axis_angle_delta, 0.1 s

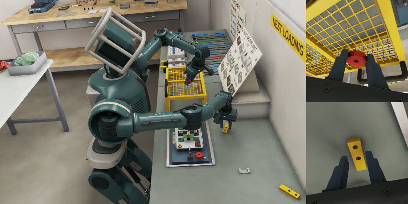R 516 152 34, 8 25 -97, -95 32 0, 31. L 332 348 199, -35 28 -89, -62 -78 0, 32. Base. Camera 381 -1114 986, -15 84 -52, 99 11 -11

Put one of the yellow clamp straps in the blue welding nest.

right position: 0.1 0.4 -1.2; rotation: -0.99 -0.08 0.09 0.4; gripper: 3.1
left position: 0.0 0.0 0.0; gripper: 0.0
base: 0.0 0.0 0.0
